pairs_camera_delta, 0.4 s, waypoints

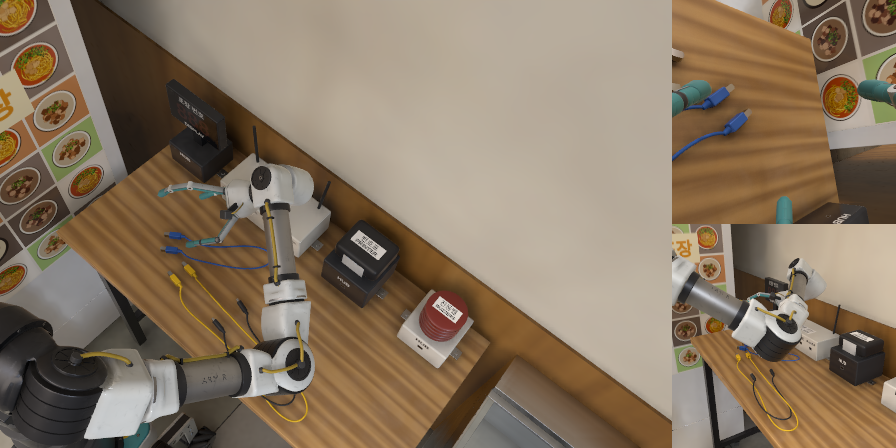R -343 -29 1398, -86 17 48, -15 -99 9, 137, tips 0 -75 200, 65 38 200, -65 38 200. Base. Camera 1335, 10 -50 -86

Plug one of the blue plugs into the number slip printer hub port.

position x=-10 y=+20 z=+35 rotation rx=+0.0 ry=-0.1 rz=+0.0 grip=-33 thumb thumb_x=+0 thumb_y=+18 thumb_z=+0 index index_x=-16 index_y=-9 index_z=+0 middle middle_x=+16 middle_y=-9 middle_z=+0
